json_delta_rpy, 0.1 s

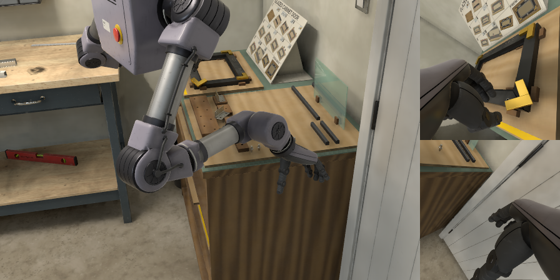R 257 -318 93, -1 -10 -100, 100 5 -2, 96, tips 15 -12 123, 26 105 124, 5 106 125, -16 106 122, -40 102 103. L 398 542 94, 5 31 -95, -91 -38 -18, 26, tips 15 -26 125, 22 -67 125, 5 -68 125, -11 -40 66, -27 -37 60. Base. Camera -446 -1110 843, 42 75 -51, 86 -51 -4

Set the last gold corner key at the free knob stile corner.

{"left": {"position": {"x": 1.8, "y": -4.8, "z": -3.4}, "rotation": {"roll": 0.7, "pitch": -0.2, "yaw": -3.8}}}
